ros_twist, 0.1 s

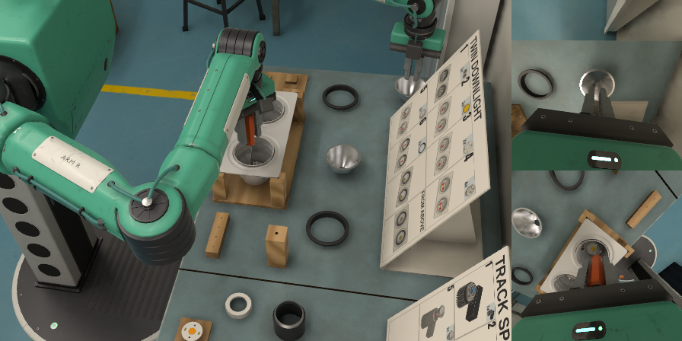R 489 -60 952, 1 -1 -100, -67 -74 0, 25. L 806 251 881, 0 0 -100, 98 -17 0, 9. Base. Camera 738 -957 1868, -18 65 -74, 98 19 -6

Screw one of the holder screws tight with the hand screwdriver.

right_twist: {linear: {x: 0.000, y: 0.000, z: 0.000}, angular: {x: 0.00, y: 0.00, z: 0.00}}
right_gripper: {position: 0.000}
left_twist: {linear: {x: 0.000, y: 0.000, z: 0.000}, angular: {x: 0.00, y: 0.00, z: 0.00}}
left_gripper: {position: 0.010}
cmd_vel: {linear: {x: 0.000, y: 0.000}, angular: {z: 0.00}}
